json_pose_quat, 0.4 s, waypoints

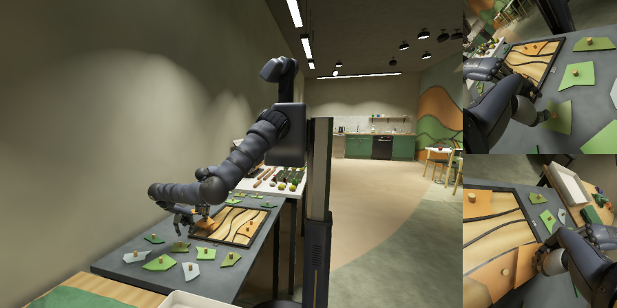R 408 119 876, 7 -2 -100, -53 85 -6, 3, tips 15 33 125, 17 57 127, 7 45 64, -10 43 57, -22 41 52. L 428 280 873, -1 -1 -100, 60 80 -2, 18, tips 16 -24 125, 15 -70 125, 7 -44 74, -10 -40 66, -22 -39 60. Base. Camera -122 1166 1354, 35 -93 -14, -94 -35 0
{"right": {"position": [0.408, 0.119, 0.876], "rotation": [0.032, -0.277, 0.960, -0.021], "gripper": 0.003, "thumb": [0.015, 0.033, 0.125], "index": [0.017, 0.057, 0.127], "middle": [0.007, 0.045, 0.064], "ring": [-0.010, 0.043, 0.057], "little": [-0.022, 0.041, 0.052]}, "left": {"position": [0.428, 0.280, 0.873], "rotation": [0.000, -0.314, -0.949, 0.008], "gripper": 0.018, "thumb": [0.016, -0.024, 0.125], "index": [0.015, -0.070, 0.125], "middle": [0.007, -0.044, 0.074], "ring": [-0.010, -0.040, 0.066], "little": [-0.022, -0.039, 0.060]}, "base": [0.000, 0.000, 0.000]}

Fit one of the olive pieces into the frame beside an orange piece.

{"right": {"position": [0.409, 0.142, 0.849], "rotation": [0.044, -0.346, 0.937, -0.027], "gripper": 0.000, "thumb": [0.017, 0.043, 0.122], "index": [0.018, 0.046, 0.123], "middle": [0.007, 0.044, 0.064], "ring": [-0.010, 0.042, 0.057], "little": [-0.021, 0.041, 0.052]}, "left": {"position": [0.441, 0.299, 0.854], "rotation": [0.001, -0.339, -0.941, 0.002], "thumb": [0.016, -0.023, 0.124], "index": [0.015, -0.071, 0.125], "ring": [-0.010, -0.040, 0.065], "little": [-0.021, -0.039, 0.060]}}
